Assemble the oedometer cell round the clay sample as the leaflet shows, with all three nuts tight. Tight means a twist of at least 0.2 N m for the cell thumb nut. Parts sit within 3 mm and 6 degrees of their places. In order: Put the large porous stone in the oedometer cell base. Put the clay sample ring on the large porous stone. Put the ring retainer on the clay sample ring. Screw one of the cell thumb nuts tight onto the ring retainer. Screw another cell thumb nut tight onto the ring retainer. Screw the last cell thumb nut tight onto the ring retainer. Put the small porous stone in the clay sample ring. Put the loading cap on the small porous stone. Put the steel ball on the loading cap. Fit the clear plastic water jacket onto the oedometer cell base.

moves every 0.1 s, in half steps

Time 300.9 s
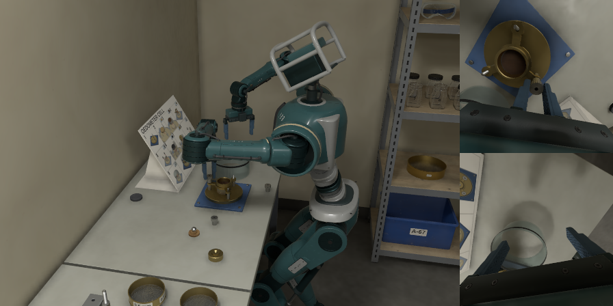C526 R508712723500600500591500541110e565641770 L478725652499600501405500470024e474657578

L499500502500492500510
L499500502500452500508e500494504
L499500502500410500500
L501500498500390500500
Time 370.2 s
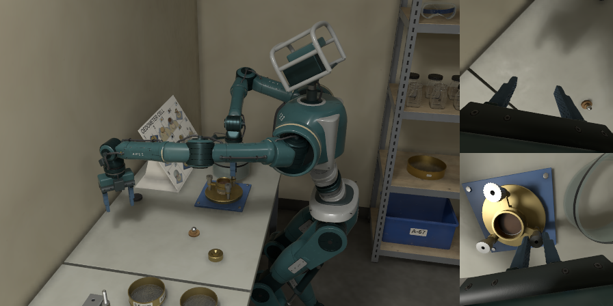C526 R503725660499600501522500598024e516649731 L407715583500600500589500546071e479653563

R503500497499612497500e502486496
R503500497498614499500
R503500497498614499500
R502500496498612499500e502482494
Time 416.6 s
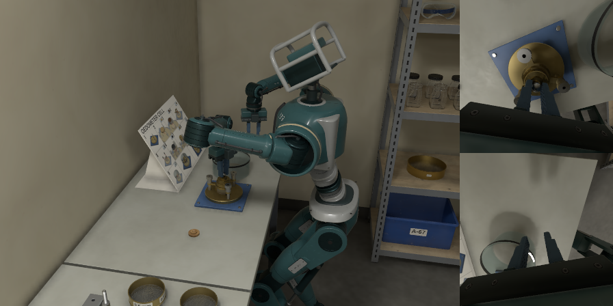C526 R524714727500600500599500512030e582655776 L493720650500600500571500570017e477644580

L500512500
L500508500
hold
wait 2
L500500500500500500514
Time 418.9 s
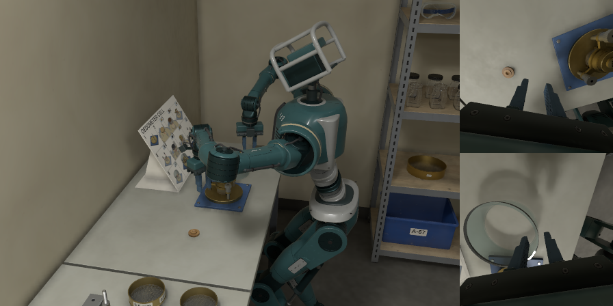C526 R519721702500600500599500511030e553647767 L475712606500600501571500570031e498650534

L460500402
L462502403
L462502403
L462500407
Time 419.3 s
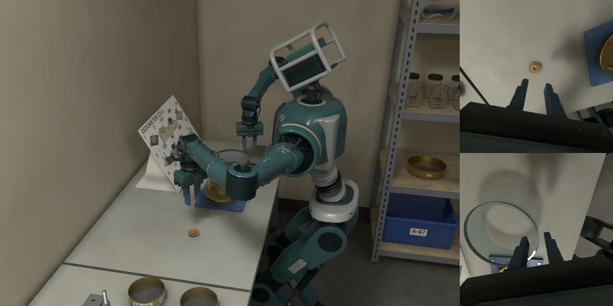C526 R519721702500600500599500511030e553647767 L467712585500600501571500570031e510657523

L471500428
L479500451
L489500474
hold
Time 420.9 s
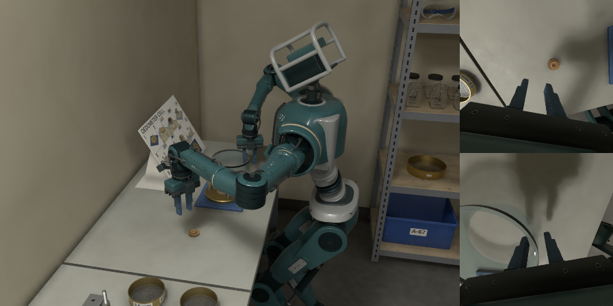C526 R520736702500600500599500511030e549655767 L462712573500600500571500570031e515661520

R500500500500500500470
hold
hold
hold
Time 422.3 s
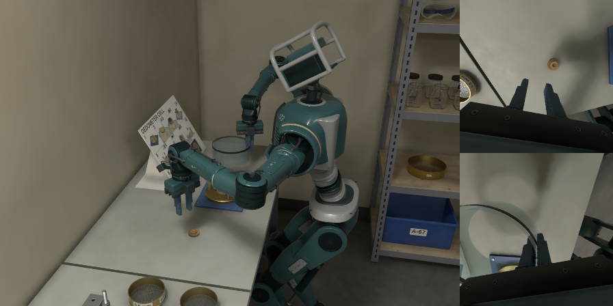C526 R520716702500600500599500511005e554645767 L462712573500600500571500570031e515661520

R494418461e482452475
R490442429e448450453
R486470408e423456434
R486488397499502502500e415466422
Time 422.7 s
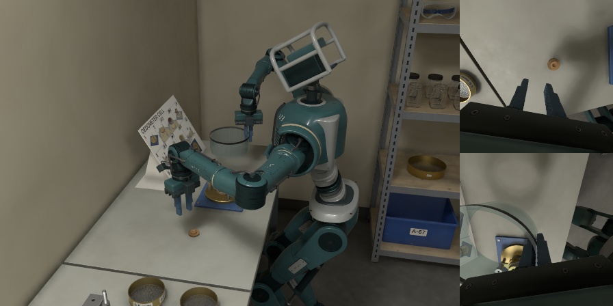C526 R518703689501600501599499511005e545635758 L462712573500600500571500570031e515661520

R487498393e416474414
R486500395497500501500e427478410
R485500394e434482406
R486500397e443490406
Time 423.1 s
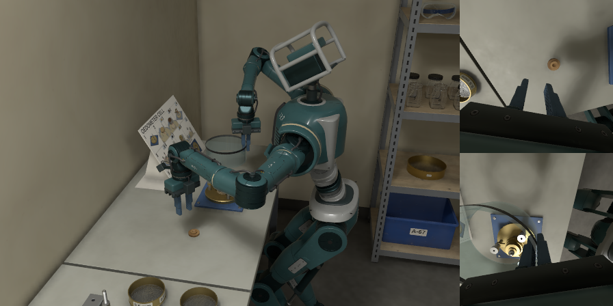C526 R515703666501600501599499511005e528630738 L462712573500600500571500570031e515660520

R487510409e455498415
R491522427
R495524459
R496518488
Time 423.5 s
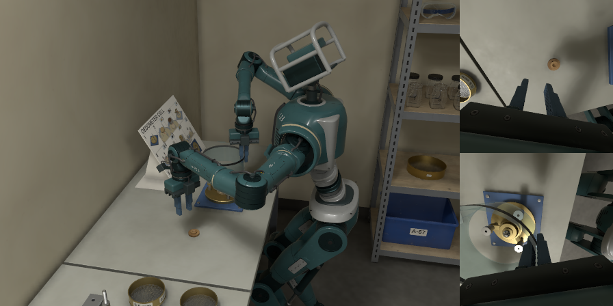C526 R513707651501600501599499511005e520630723 L462712573500600500571500570031e515661520

R497510501
hold
hold
hold
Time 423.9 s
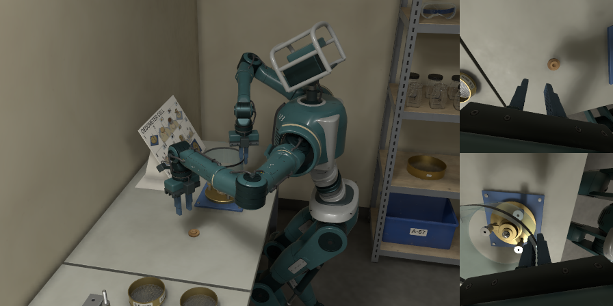C526 R513708651500600500599500511005e519631723 L462712573500600500571500570031e515661520

R500516500
R500534500
R502546501
R502548501
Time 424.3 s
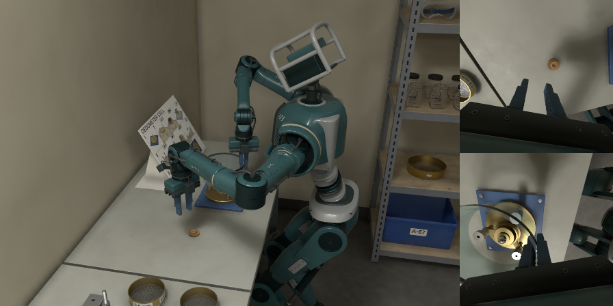C526 R513716651500600500599500511005e517634722 L462712573500600500571500570031e515661520

R502550501
R500552500
R500548500
R500542500e490514487
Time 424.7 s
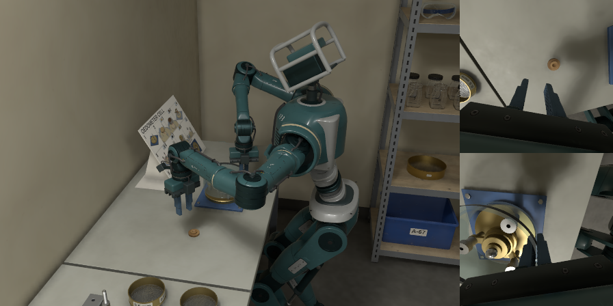C526 R513727651500600500599500511005e514640720 L462712573500600500571500570031e515661520

R500532500
R500524500
R500522500
R500518500
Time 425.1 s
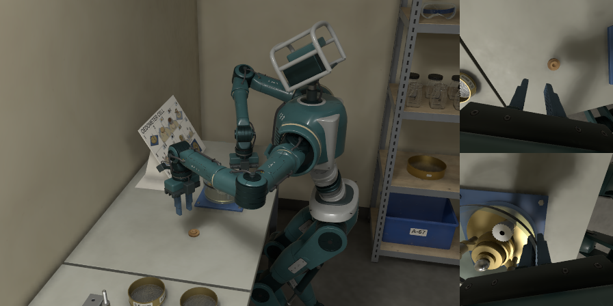C526 R513733651500600500599500511005e513642718 L462712573500600500571500570031e515660520

R500510500
hold
hold
R500502500500500500517
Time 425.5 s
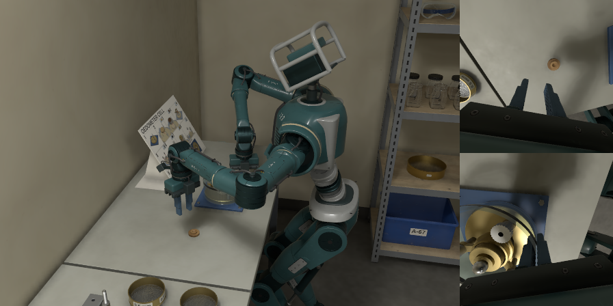C526 R513734651500600501599500511006e512643718 L462712573500600500571500570031e515660520

hold
hold
hold
hold
hold
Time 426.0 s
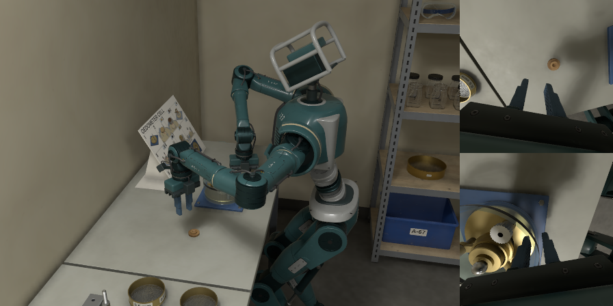C526 R513734651500600500599500511022e512643718 L462712573500600500571500570031e515660520

R500478500
R500454500
R499428502
R499410508500500500540
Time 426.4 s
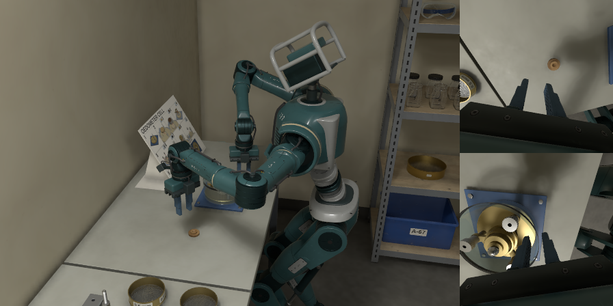C526 R513722651500600500599500511022e515638720 L462712573500600500571500570031e515660520

R494414532500500500540
R491430559500500500540
R488456582500500500537
R487478596e555496587
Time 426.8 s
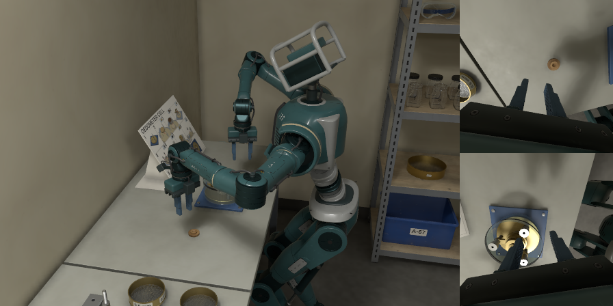C526 R511709665499600500599501511055e524632734 L462712573500600500571500570031e515660520

R487486602
R487486602
R485486602
R487488596
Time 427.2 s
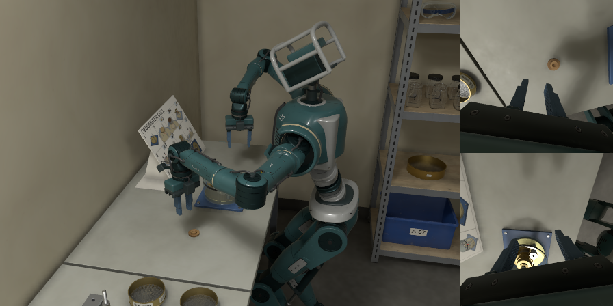C526 R508706687500600499599500511070e538635753 L462712573500600500571500570031e516661520

R490490573
R492494551
R497496524e516496509
R499498508
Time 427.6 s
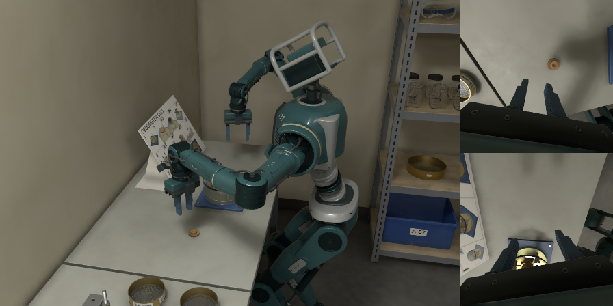C526 R507704696500600499599500511070e546637760 L462712573500600500571500570031e516660520

hold
hold
hold
hold
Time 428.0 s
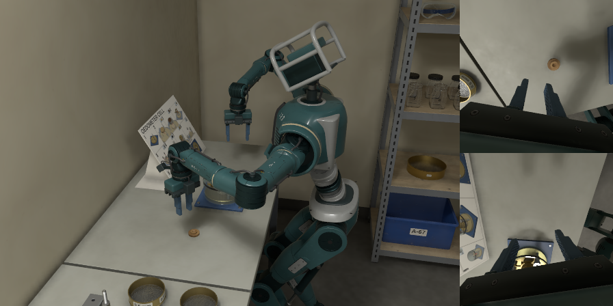C526 R507704696500600500599500511070e546636760 L462712573500600500571500570031e515660520

hold
hold
hold
hold
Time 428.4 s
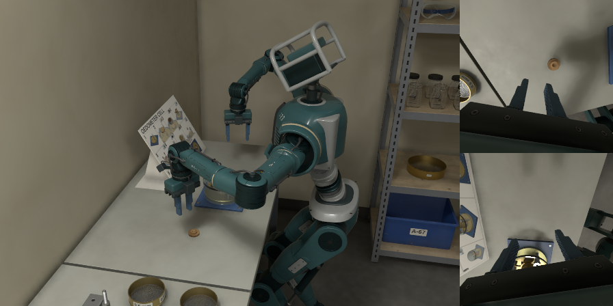C526 R507704696500600500599500511070e546636760 L462712573500600500571500570031e515660520

done
